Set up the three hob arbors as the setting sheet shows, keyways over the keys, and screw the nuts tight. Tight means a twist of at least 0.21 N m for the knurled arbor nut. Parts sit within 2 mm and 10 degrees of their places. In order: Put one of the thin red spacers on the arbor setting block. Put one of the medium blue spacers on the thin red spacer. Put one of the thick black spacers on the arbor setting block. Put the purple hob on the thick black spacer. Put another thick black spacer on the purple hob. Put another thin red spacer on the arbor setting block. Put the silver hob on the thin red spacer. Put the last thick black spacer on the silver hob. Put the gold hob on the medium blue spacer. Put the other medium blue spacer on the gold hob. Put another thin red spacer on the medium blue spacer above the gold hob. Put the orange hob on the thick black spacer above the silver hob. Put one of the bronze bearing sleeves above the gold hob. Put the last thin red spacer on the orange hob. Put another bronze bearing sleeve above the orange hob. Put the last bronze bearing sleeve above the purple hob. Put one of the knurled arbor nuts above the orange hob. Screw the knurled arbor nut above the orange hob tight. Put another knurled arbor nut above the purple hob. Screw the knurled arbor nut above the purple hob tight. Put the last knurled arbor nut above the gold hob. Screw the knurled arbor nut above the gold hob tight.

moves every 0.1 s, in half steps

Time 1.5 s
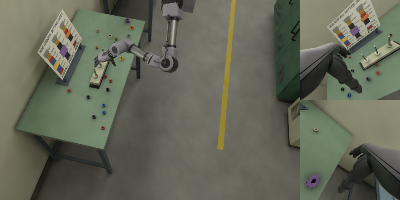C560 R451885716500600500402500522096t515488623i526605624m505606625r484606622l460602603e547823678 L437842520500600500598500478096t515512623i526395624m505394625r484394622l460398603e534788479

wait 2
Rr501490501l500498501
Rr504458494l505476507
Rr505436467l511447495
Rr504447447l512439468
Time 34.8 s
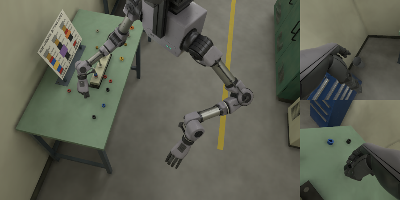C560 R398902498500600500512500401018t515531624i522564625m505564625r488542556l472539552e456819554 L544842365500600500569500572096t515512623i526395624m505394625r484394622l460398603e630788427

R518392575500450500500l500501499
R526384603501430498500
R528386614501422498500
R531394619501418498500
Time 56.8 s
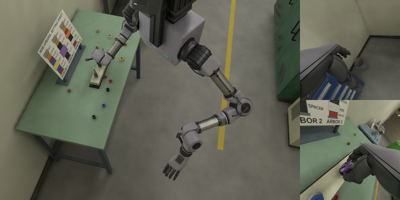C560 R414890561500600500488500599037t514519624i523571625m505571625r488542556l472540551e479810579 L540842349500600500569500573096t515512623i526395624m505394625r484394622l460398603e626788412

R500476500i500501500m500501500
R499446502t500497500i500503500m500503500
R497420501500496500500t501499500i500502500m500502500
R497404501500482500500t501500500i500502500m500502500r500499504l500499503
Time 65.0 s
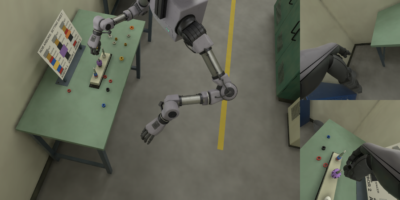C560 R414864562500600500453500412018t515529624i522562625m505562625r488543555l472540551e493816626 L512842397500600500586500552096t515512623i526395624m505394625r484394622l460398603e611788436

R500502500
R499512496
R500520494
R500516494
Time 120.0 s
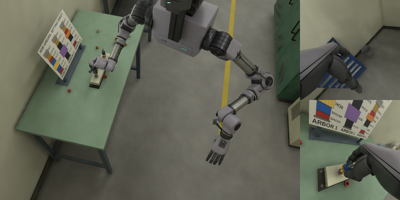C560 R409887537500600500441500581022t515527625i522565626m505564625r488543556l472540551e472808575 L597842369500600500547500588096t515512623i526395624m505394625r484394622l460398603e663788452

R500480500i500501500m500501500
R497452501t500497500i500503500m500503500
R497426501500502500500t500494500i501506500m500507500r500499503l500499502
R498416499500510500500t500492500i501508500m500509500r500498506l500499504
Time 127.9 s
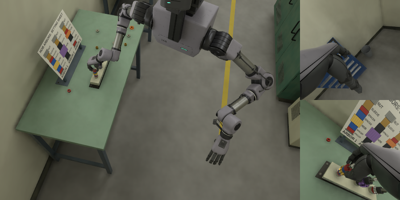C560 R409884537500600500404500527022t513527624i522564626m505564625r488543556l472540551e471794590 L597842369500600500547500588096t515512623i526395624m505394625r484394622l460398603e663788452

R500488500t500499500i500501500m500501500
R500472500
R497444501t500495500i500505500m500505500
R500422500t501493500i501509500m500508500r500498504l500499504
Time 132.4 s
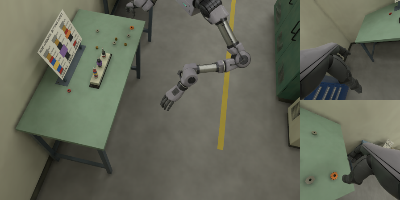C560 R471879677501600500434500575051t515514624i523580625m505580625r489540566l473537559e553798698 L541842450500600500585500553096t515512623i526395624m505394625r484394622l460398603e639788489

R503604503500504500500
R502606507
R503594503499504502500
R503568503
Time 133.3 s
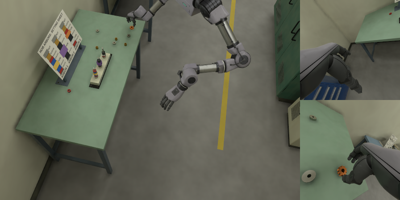C560 R472903678500600500436500577051t515514624i523580625m505580625r489540566l473537559e553811682 L541842450500600500585500553096t515512623i526395624m505394625r484394622l460398603e639788489

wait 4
R498500499
hold
hold
hold
R500508500
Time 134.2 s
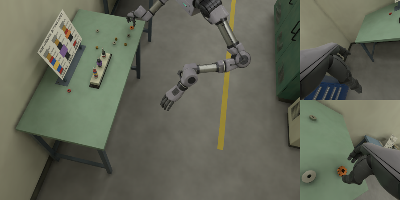C560 R472903678500600500436500577051t515514624i523580625m505580625r489540566l473537559e553811682 L541842450500600500585500553096t515512623i526395624m505394625r484394622l460398603e639788489

R500520500t500502500i500499500m500498500
R498540499t500505500i500495500m500495500
R498552499t500505500m500495500
R499546497t500505500i500495500m500495500
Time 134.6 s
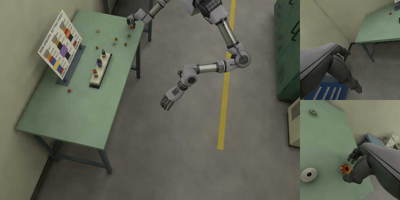C560 R472912678500600500436500577042t515518624i523576625m505575625r489540566l473537559e551814678 L541842450500600500585500553096t515512623i526395624m505394625r484394622l460398603e639788489

R501530498t500504500i500496500m500495500
R500514500t500504500i500496500m500495500
R499504502t500504500i500496500m500495500
Rt500504500i500496500m500495500
Rt500499500i500496500m500495500
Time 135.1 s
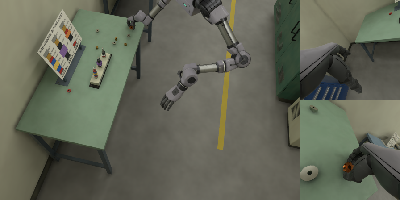C560 R471914678500600500436500577033t515522625i523570625m505569626r489540566l473537559e550816676 L541842450500600500585500553096t515512623i526395624m505394625r484394622l460398603e639788489

Rt500499500i500496501m500500499
Ri500496500
Ri500495500
Rt500506499i500498499m500497500
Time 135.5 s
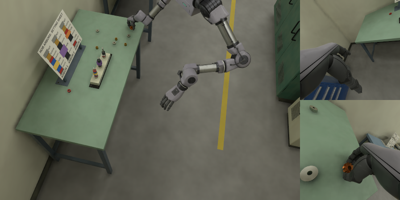C560 R471914678500600500436500577033t515519625i522567626m505569625r489540566l473537559e550816676 L541842450500600500585500553096t515512623i526395624m505394625r484394622l460398603e639788489

Rt501513498i500496499m500493499r500500498l500500498
R500490500m500494499r500500497
R499474497t501510498l500500497
R494440492500502500500t501511498i500495498m500495498r500500497
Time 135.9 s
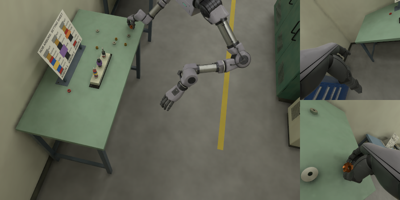C560 R471911677500600500436500577031t515522624i522567626m505568625r489540563l473537557e550815677 L541842450500600500585500553096t515512623i526395624m505394625r484394622l460398603e639788489

R486412479500506500500t501512497i499493498m500494498r500500497l500500498
R465392451500516500500t501514497m500493498l500500498
R445388421500524500500t501516496i499492498m500492497r500500497l500500498
R433386401500528500500t502517496m500491497l500500498
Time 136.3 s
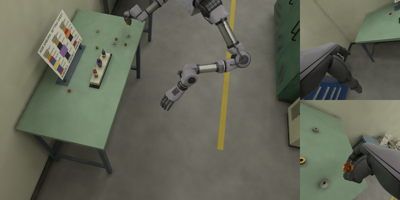C560 R463888666499600500446500584030t515522624i522567625m505567625r489540560l473537555e550815678 L541842450500600500585500553096t515512623i526395624m505394625r484394622l460398603e639788489

R429384393501530498500r500501497l500501498
R431390396501530498500l500501498
R436404404501528498500r500501498l500501498
R455434431500520500500
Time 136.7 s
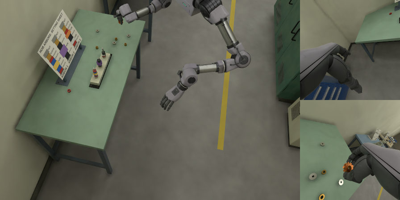C560 R450867646500600500464500593030t515522624i522567625m505567625r488541557l473538552e536824657 L541842450500600500585500553096t515512623i526395624m505394625r484394622l460398603e639788490

R473466460500512500500
R490490484t501517496r500501499l500501499
hold
hold
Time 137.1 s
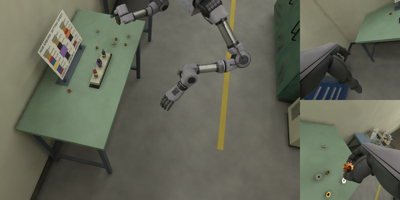C560 R448865642500600500467500595030t515522624i522567625m505567625r488542556l472539551e531826650 L541842450500600500585500553096t515512623i526395624m505394625r484394622l460398603e639788489

hold
B501501501
B509502510
B523505526
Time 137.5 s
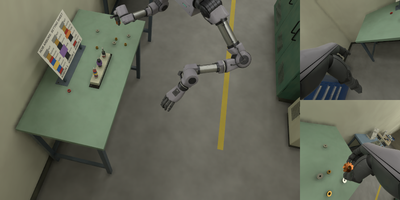C560 R446865639500600500466500594030t515522624i522567625m505567625r488542556l472539551e530826649 L542842448500600500584500554096t515512623i526395624m505394625r484394622l460398603e639788489

B539509544
B550512556
B553513559
B550512556
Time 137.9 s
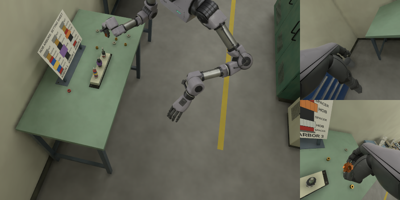C560 R426865603500600500451500587030t515522624i522567625m505567625r488542556l472539551e509826628 L551842430500600500574500567096t515512623i526395624m505394625r484394622l460398603e641788486

B541510546
B528506532
B512503514
hold
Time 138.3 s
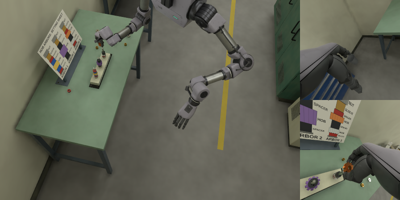C560 R418865584500600500445500583030t515522624i522567625m505567625r488542556l472539551e497826612 L557841421500600500569500573096t515512623i526395624m505394625r484394622l460398603e642788484

hold
hold
hold
hold
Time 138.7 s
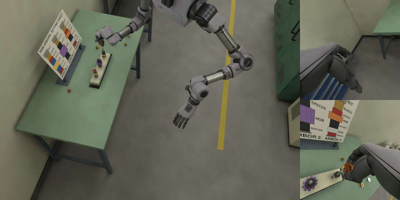C560 R419865585500600500445500583030t515522624i522567625m505567625r488542556l472539551e498826613 L557842422500600500569500572096t515512623i526395624m505394625r484394622l460398603e643788485

R501512503
R501522504
R503516505
R501506503
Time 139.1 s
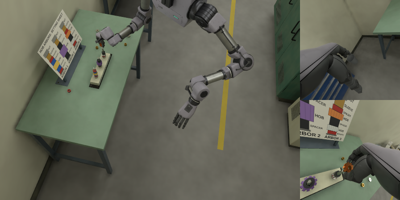C560 R419868586500600500445500583030t515522624i522567625m505567625r488542556l472539551e498826614 L557842422500600500569500572096t515512623i526395624m505394625r484394622l460398603e643788485

hold
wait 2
R499504497500502500500
R499510497m500490496l500501500
R499514497
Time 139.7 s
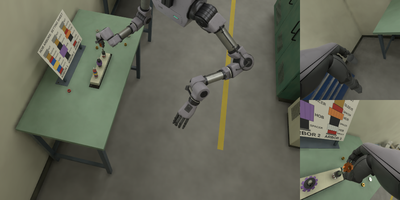C560 R419869585500600500446500584030t515522624i522567625m505567625r488542556l472540551e498826613 L557842422500600500569500572096t515512623i526395624m505394625r484394622l460398603e643788485

R500514500
R500516500500502500500
R500518500
R500520500
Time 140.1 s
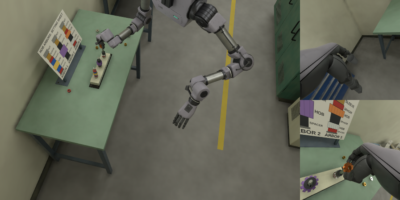C560 R419873585500600500446500584030t515522624i522567625m505567625r488542556l472540551e498826613 L557842422500600500569500572096t515512623i526395624m505394625r484394622l460398603e643788485

R500522500
R500526500
R500530500
R500532500
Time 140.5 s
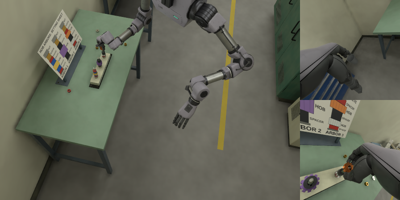C560 R419878585500600500446500584030t515522624i522567625m505567625r488542556l472540551e499826612 L557842422500600500569500572096t515512623i526395624m505394625r484394622l460398603e643788485

R500532500
R500532500
R500532500
R499526497
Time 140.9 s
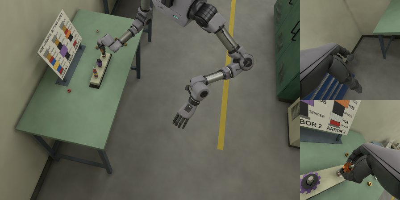C560 R419885585500600500446500584030t514522624i522567625m505567625r488542556l472540551e499826611 L557842422500600500569500572096t515512623i526395624m505394625r484394622l460398603e643788485

R499516497
hold
R501502498t503517496
hold
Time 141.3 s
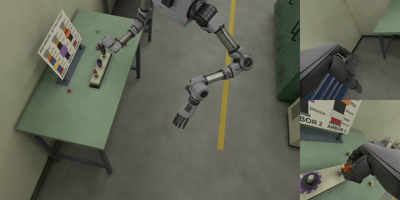C560 R419887585500600500446500584030t514522624i522567625m505567625r488542556l472540551e499826611 L557842422500600500569500572096t515512623i526395624m505394625r484394622l460398603e643788485

hold
Rt501508498i500496499m500495498
R499500497500498500500t499500500i500499500m500499500
Rt499499500i500501500m500501500
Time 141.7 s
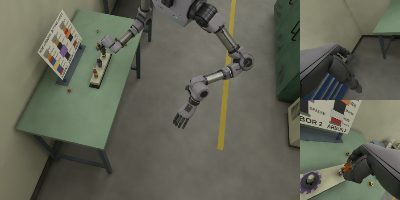C560 R419887585500600500446500584031t514522624i522567625m505568625r488542556l472540551e499826611 L557842422500600500569500572096t515512623i526395624m505394625r484394622l460398603e643788485

R501498498500500500500t500499500
R500490500i500501500m500501500
R500476500t500499500i500501500
R500448500t500495500i501505500m500504500
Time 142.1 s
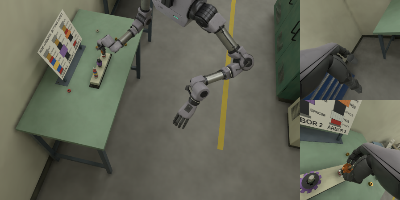C560 R419885585500600500446500584033t514521624i522568625m505570625r488542556l472540551e499826611 L557842422500600500569500572096t515512623i526395624m505394625r484394622l460398603e643788485

R500422500t500499500i500503500m500502500r500499503l500499503
R501414503500502500500t501501500r500499505l501498505
R508424509501504498500t501504500r500499505l501498506
R526452525501506498500r500499506l500499505
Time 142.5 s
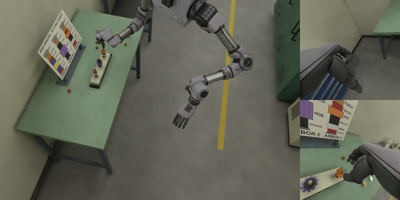C560 R420869586500600500447500585037t515520624i523572625m505572625r488541560l473538555e499826614 L557842422500600500569500572096t515512623i526395624m505394625r484394622l460398603e643788485

R544480546500506500500r500499505l500499504
R563504566500506500500r500499504
R575522579501506498500
R581552587501506498500r500500501
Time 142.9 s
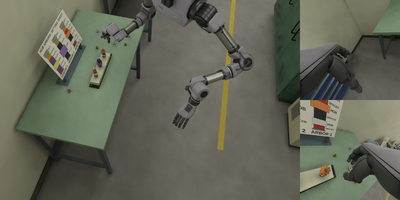C560 R432868598500600500451500587035t515522624i523572625m505572625r489540565l473537559e508823627 L557842422500600500569500572096t515512623i526395624m505394625r484394622l460398603e643788485

R582580585500506500500r500500501
R582598585500506500500
R581604583500506500500
R575602579500506500500
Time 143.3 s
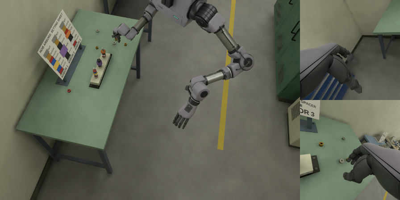C560 R449887616500600500454500589035t515522624i523572625m505572625r489540566l473537559e523815640 L557842422500600500569500572096t515512623i526395624m505394625r484394622l460398603e643788485

R571594573500506500500
R552566553
R529536528500502500500
R511514510500502500500
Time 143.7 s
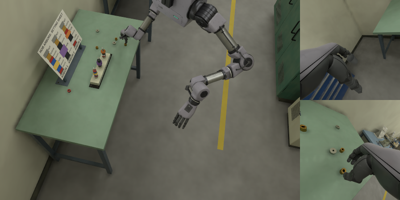C560 R460902627500600500457500590035t515522624i523572625m505572625r489540566l473537559e528811643 L557842422500600500569500572096t515512623i526395624m505394625r484394622l460398603e643788485

hold
hold
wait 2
R497508501
R497520501t500501500i500498500m500498500
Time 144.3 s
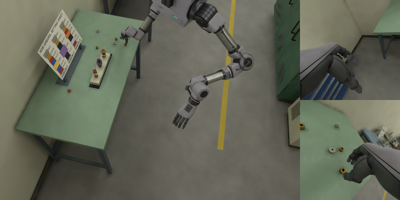C560 R460903628500600500458500591035t515522624i523572625m505572625r489540566l473537559e528811643 L557842422500600500569500572096t515512623i526395624m505394625r484394622l460398603e643788485

R497538501t500504500i500495500m500495500
R500552500m500495500
R500546500t500504500i500495500m500495500
R500528500t500504500i500495500m500495500
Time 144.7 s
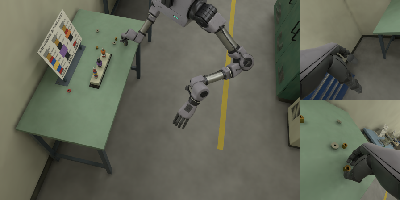C560 R460912628500600500458500591026t515525624i522567625m505567625r489540566l473537559e526814639 L557842422500600500569500572096t515512623i526395624m505394625r484394622l460398603e643788485

R499514502i500495500m500495500
Rt500504500i500495500m500495500
Rt500504500i500495500m500495500
Rt500504500i500495500m500495500
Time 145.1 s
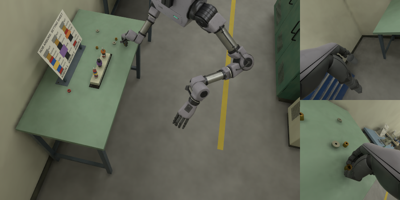C560 R460913628500600500458500591017t515529624i522561626m505561626r489540566l473537559e525815638 L557842422500600500569500572096t515512623i526395624m505394625r484394622l460398603e643788485

Rt500501500i500499500m500499500
Rt501507498i500497499m500497498r500500499l500500499
Rt501514496i500494498m500495497r500500497l500500497
Rt502518494i499492497m500492496
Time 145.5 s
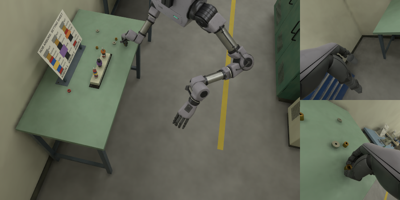C560 R460913628500600500458500591015t515530624i522560626m505560625r489540565l473537558e525815639 L557842422500600500569500572096t515512623i526395624m505394625r484394622l460398603e643788485

Rt501516495r500500497
Rt501517495i499490497m500491497r500500497l500500498
Rt501516495l500500498
R501500503r500500497l500500498
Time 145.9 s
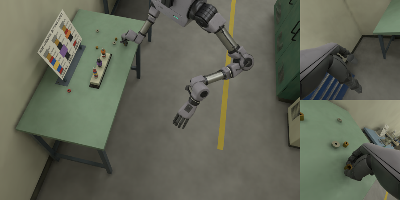C560 R460913628500600500458500591014t515531624i522560626m505560626r489540561l473537555e525815639 L557842422500600500569500572096t515512623i526395624m505394625r484394622l460398603e643788485

Rm500491496r500500497l500500498
hold
Rr500501497l500501498
hold
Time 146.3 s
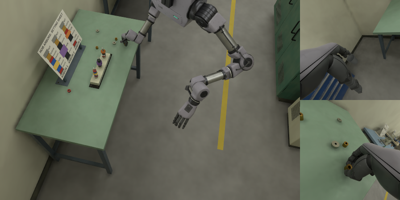C560 R460913628500600500458500591014t515531624i522560626m505559626r488540558l473538553e525815639 L557842422500600500569500572096t515512623i526395624m505394625r484394622l460398603e643788485

R500494500
R500486500m500492496r500501499l500501499
R497462495
R494430487
